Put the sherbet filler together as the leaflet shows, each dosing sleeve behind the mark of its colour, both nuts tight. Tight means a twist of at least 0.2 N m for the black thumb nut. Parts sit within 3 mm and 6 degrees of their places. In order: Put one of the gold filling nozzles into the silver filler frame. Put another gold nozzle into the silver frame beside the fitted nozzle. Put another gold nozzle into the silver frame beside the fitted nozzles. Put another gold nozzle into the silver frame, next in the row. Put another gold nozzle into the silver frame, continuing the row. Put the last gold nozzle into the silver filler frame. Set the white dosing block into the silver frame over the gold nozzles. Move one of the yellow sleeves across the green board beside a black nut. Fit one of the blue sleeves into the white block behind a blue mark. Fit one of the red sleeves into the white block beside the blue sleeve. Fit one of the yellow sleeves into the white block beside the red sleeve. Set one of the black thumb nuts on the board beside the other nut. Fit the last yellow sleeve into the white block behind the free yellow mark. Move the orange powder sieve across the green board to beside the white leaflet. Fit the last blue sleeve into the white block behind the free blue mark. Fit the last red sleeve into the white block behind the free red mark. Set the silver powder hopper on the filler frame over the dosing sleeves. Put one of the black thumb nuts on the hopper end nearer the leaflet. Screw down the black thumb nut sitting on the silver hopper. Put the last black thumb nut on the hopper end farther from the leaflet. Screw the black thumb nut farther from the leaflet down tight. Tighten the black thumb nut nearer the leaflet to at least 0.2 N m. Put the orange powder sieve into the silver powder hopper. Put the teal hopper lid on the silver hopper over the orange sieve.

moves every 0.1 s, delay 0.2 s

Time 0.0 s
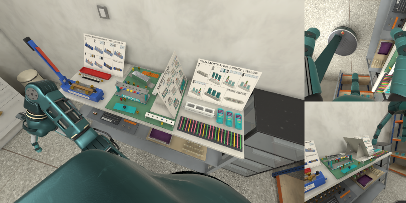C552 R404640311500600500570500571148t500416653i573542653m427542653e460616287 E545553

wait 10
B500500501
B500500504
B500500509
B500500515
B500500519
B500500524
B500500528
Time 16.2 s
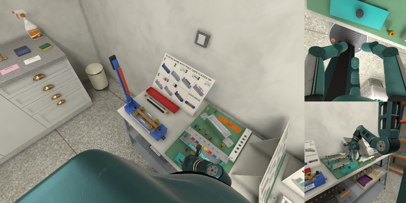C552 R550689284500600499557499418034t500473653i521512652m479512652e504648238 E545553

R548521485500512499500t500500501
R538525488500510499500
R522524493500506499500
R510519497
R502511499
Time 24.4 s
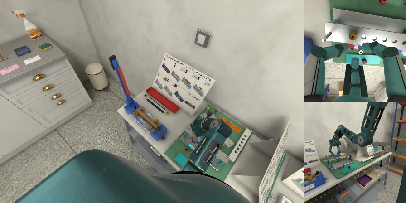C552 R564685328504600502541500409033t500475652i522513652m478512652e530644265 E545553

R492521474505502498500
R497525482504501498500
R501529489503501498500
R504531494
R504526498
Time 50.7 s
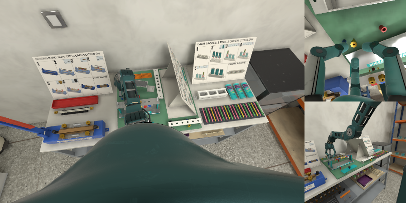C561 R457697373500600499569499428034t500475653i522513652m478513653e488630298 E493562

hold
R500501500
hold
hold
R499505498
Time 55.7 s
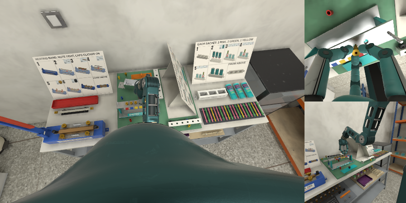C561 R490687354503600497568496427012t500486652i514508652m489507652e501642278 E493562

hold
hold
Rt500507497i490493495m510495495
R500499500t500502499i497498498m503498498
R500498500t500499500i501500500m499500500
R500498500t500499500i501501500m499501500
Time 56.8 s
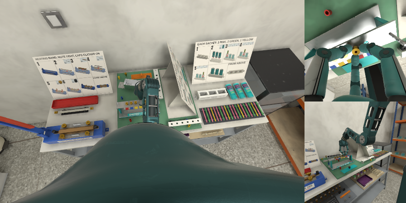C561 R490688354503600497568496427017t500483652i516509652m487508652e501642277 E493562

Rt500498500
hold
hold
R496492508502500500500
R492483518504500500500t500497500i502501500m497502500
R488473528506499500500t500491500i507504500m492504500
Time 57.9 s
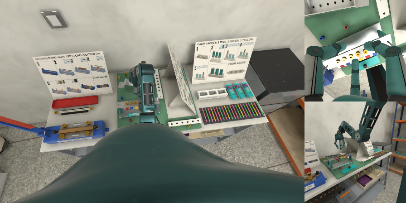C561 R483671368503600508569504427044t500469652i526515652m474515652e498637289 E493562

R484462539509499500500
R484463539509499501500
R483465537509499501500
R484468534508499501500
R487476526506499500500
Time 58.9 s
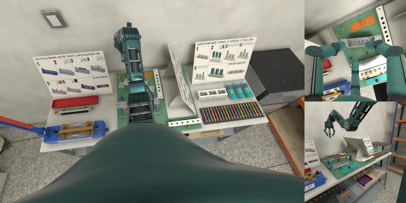C561 R469640401502595532571522433047t500468652i528516652m473516653e491618312 E493562

R500501500
R500503500
R500508500e500508500
R500514500e500515501
R500519500e500521501
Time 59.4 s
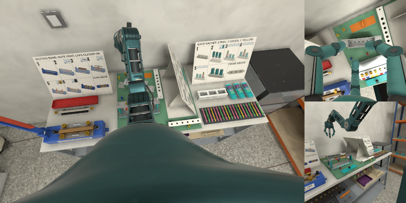C561 R468640402502595533571522433047t500468652i528516652m473516653e491618312 E493562

R500523500e500523500
R500528500e501525498
R500528500e501524498
R500524500e501522499
R500520500e500521500
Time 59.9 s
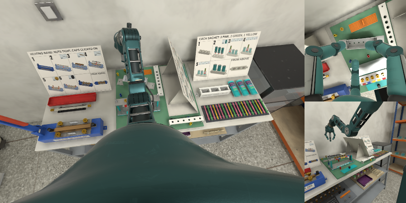C561 R468641401502595533571522433047t500468652i528516652m473516653e491618312 E493562

R500520500e500521501
R500521500e500522500
R500523500e500522500
R500522500e500522500
R500521500e500522500
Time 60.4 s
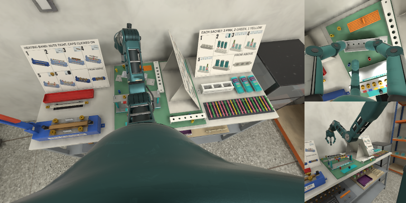C561 R468642402502595533571522433047t500468652i528516652m473516653e491617312 E493562

R500521500e500522500
R500522500e500522500
R500522500e500522500
R500522499e500522500
R500521500e500521500
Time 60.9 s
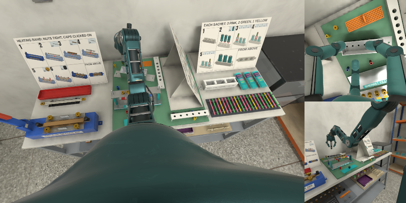C561 R468642402502595533571522433047t500468652i528516652m473516653e491617312 E493562

R500520500e500521500
R500521500e500521500
R500520500e500521500
R500517500e500520501
R500511500e500516502
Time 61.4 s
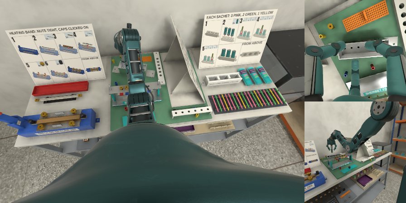C561 R468642402502595533571522433047t500468652i528516652m473516653e491617312 E493562

R501505500
hold
hold
hold
hold
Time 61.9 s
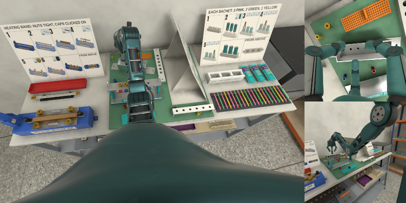C561 R469640402502595533571522433047t500468652i528516652m473516653e491618312 E493562

R491500508503500499500
R482499516506501497500
R471499525510502495500
R465500530513503493500
R466504529514503493500
R473510523513502494500
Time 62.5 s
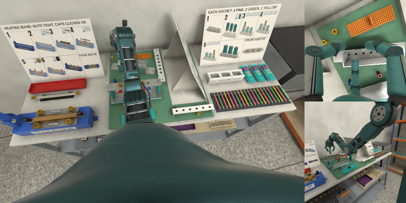C561 R462639408505592539571524434047t500468652i528516652m473516653e486616314 E493562

R483520515511501495500
R491526510509501496500
R497526507505500497500
R500520506
R501511504
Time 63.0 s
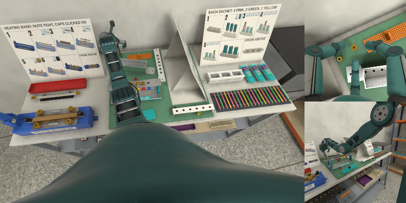C561 R451645418515582555571529436047t500468652i528516652m473516653e477612314 E493562

hold
hold
hold
R500506500500501500500
R500511501
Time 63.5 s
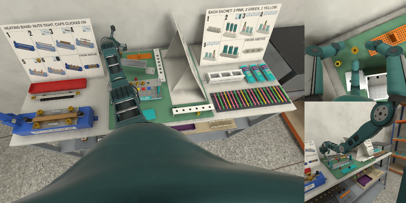C561 R451652420517580558572530437047t500468652i528516652m473516653e477611314 E493562

R500513503
R500511504
hold
R500502501
hold
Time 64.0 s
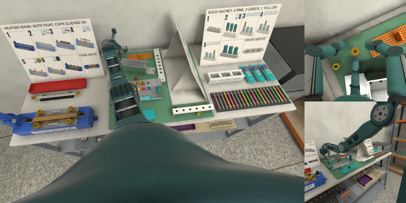C561 R451657421518580557571530437047t500468652i528516652m473516653e477609315 E493562

Rt500505500i496498500m504497500
hold
Ri496498500m504497500
Rt500505500i496498500m505497500
Ri496498500
Rt500505500i496498500m505497500
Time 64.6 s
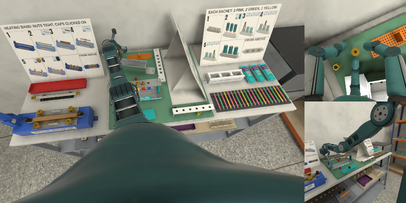C561 R451657421517580558571530437038t500473652i524514652m477513653e477609316 E493562

Rt500505500i496498500m505497500
Rt500505500i496498500m505497500
Rt500505500i496498500m505497500
Rt500505500i496498500m505497500
Rt500505500i496498500m505497500
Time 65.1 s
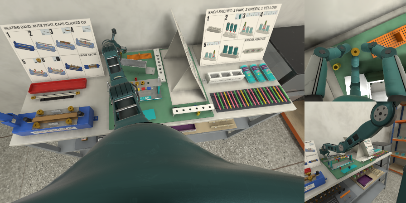C561 R451657421517580558572530437023t500481652i519511652m484509653e477609316 E493562

Rt500505500i496498500m505497500
Rt500501499i498499499m503498498
Rt500505497i492496496m508496495
Rt500509495i487493493m513493492
Rt500511494i486492492m513493492
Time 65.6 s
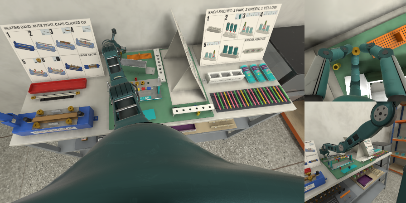C561 R451657421517580558572530437016t500484653i516509653m487507653e477609316 E493562

Rm511494494
R500494498t500510495
R499485495i488492493
R500476492500501501500i488492493
R503469487499501501500
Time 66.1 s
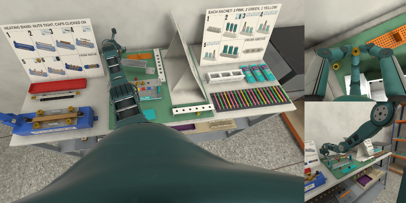C561 R451655421517580558572530437012t500485652i515508652m490506651e477610315 E493562

R510466479497502501500
R520466469496503501500
R528470462495504502500i488492493m509494495
R533476458494504502500i488491493
R534481456493504502500i488491493
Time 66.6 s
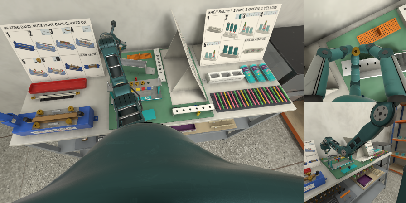C561 R456640410517582554569529434012t500485652i515508652m490506651e479617310 E493562

R535485455493504502500i488491493
R534486454493504502500i488491493
R535487454493504502500i488491493
R534487454494504502500i488491493m509494495
R533488454494504502500i489490493m508494495
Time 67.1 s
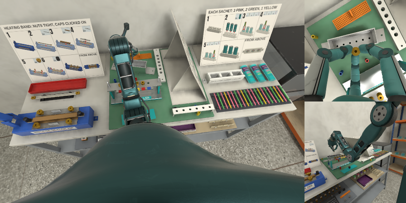C561 R473631387517588545563525427012t500485652i515508652m490506651e487627301 E493562

R533489453494505502500i489490493
R534492453493504502500i489490493
R532497457494504501500i489490493
R526504464495503501500i489490493
R517511475496502501500i489490493
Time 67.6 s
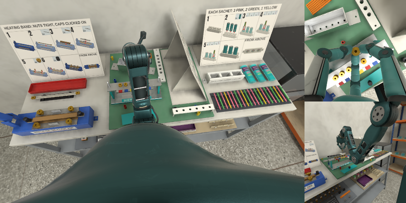C561 R491625363516592535558521421012t500485652i515508652m490506651e495632296 E493562

R509516487i489489493
R504515496i489489493m508495496
R501509500i489489493m508495496
Rt501510495i489489493
Ri489489493m507495496
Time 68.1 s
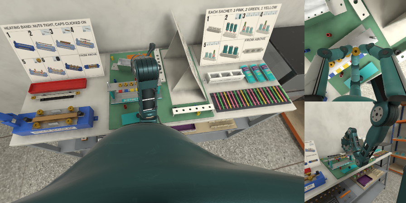C561 R497631354516594532556518419012t500485652i515508652m490506651e500637289 E493562

Rt501511495i489489493m507495496
R499500500501500499500t501511495i489489493m507495496
R498501499505500497500i489489493m507495496
R497503498509500495500i489489492m507495496
R497504498511500494500t501510495i489488492m507495496
R498506498509500495500t501510495i489488492m507495496
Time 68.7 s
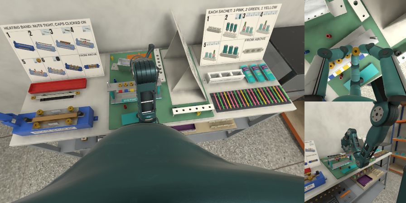C561 R497632354518592535556520420012t500485652i515508652m490506651e499638287 E493562

R499510499505500497500i489488493m506495496
R500513500502500499500t501511495i489488493m506495496
R501514501t501511495i489488493m506495497
R501510500t501511495i489488493m506495497
R500505500t501511495i489488493m506495497
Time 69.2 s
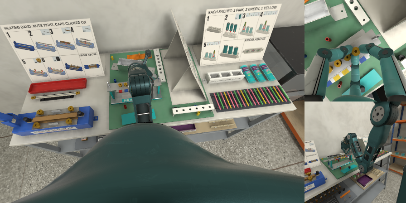C561 R496635354523586545557525422012t500485652i515508652m490506651e498643275 E493562

Rt501509496i491489494m504497498
Rt501507497i492491495m501498499
Rt501508496i492491495m501498499
Rt500504498i496495497m501499499
R500499499t500501500i499500500m501500500
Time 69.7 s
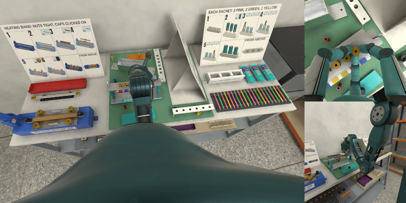C561 R496638354523586545557525422013t500485652i515509652m490506652e499644273 E493562

R499498499t500499500i501500500m499500500
R499498500t500498500i501501500
R500498500i501501500m498501500
R500498500t500497500i502501500m497501500
R500494498t500495500i504502500m493504500
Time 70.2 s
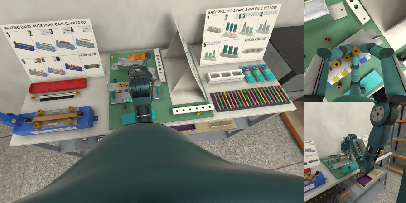C561 R496638354523586545557525422016t500483652i517510652m489507652e498643273 E493562

R498486497i504502500
R498485496i502501500
R499491498i499500500
Rm498501500
hold
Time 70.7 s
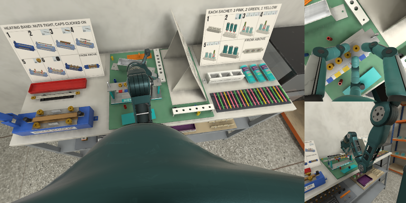C561 R496633353523586545557525422027t500478652i520512652m482510652e498642276 E493562

hold
R500498500
R500494500e500494500
R500487500e500487499
R500481500e500480499
R500475500e500477502
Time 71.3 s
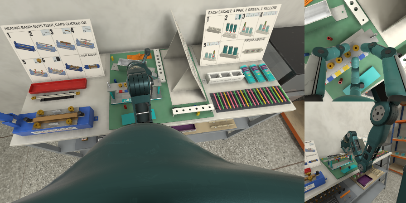C561 R496632353523586545557525422028t500478652i519511652m481511652e498643277 E493562

R500472500e499476504
R500473500e499476504
R500477500e500478501
R500478500e500478500
R500479500e500478499
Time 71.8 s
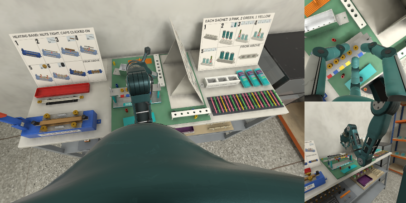C561 R496631353523586545557525422028t500478652i519511652m481511652e497643279 E493562

R500478500e500478499
R500478500e500478499
R500478500e500478499
R500478500e500478499
R500478500e500478499
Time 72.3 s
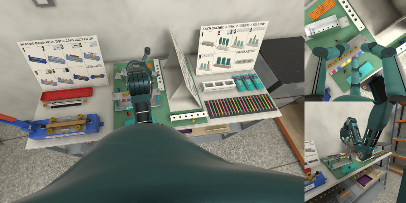C561 R496631353523586545557525422028t500478652i519511652m481511652e497643279 E493562

R500478500e500478499
R500481500e501479496
R500487500e501483493
R500494500
hold
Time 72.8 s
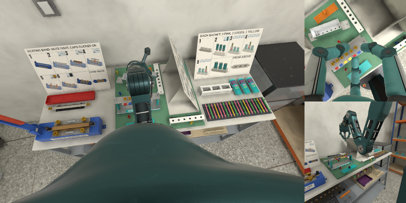C561 R496632353523586545557525422028t500478652i519511652m481511652e497643278 E493562

hold
R500502503501494496500
R500506506502487491500
R500510508502479485500
R501512511503473481500
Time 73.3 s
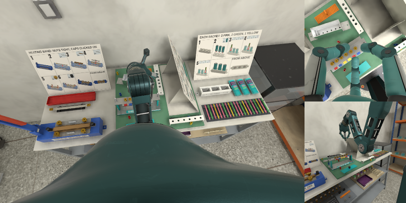C561 R496634354524585547562524425028t500478652i519511652m481511652e498642276 E493562

R500514512503470479500
R500515513503470479500t500496500i503502500m497502500
R500514513503470480500t500491500i508505500m493504500
R501514513504470480500t500486500i513507500m488507500
R501514512504469480500t500484500i515508500m486508500
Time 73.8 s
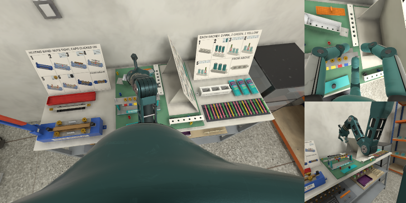C561 R496640360525574563593499464031t500476652i520512652m479512652e500644271 E493562

R501514512504469479500
R501514513504470480500t500494500
R501514514504470480500
R501514514504469480500
R501514514503469480500
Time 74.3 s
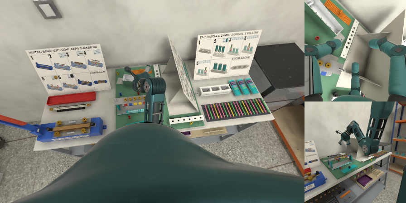C561 R496647367510562578592465515065t500459652i535520652m465520652e503644271 E493562

R502513514503469480500
R502513514504469480500
R502513514504470481500
R501513514504470481500
R502513514504470481500
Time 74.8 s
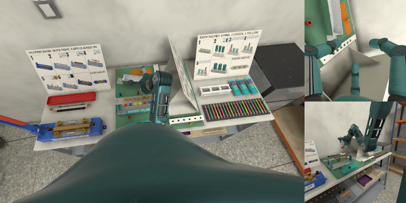C561 R496654374486556582555435553066t500459652i536521652m464521652e505642278 E493562

R503513513503469481500
R503512513503469481500
R502511512502469481500
R503510510501470481500
R503510507501470481500
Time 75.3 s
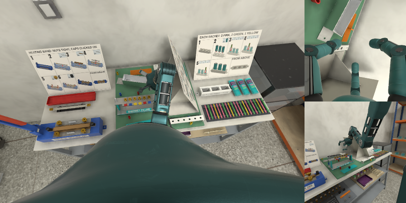C561 R496661381463559572497422563066t500459652i536521652m464521652e508637288 E493562

R503511505501470482500
R503511504500470482500
R504510505500470481500
R504511504501470481500
R504511503501469482500
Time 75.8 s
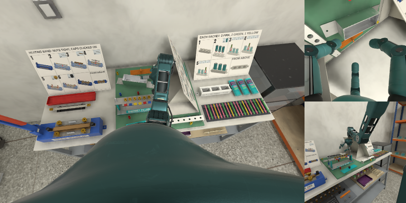C561 R498667384451573549443432545066t500459652i536521652m464521652e508631299 E493562

R504512502501469482500
R506512503501469482500
R507513503501469483500
R509512504502469484500
R509513503502469484500
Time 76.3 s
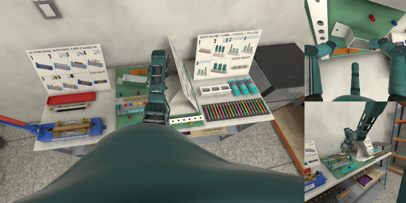C561 R501674385457587524411455502066t500459652i536521652m464521652e506626305 E493562

R511513503502468484500
R512513503501468485500
R513513502501467485500
R515513501502467485500
R517514500502467486500
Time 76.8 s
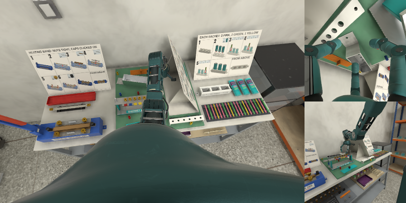C561 R507681386474596505416480449066t500459652i536521652m464521652e504624308 E493562

R518515500502468487500
R519518500501471488500
R518520499501476490500
R512519500501485494500
R506517499
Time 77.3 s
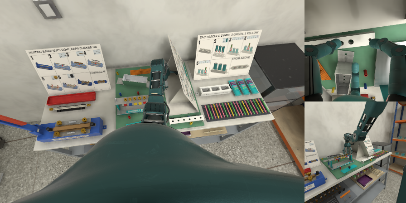C561 R516689386496600499454497411066t500459652i536521652m464521652e505626305 E493562

R502510500501499500500
R500504500
hold
hold
R498504500
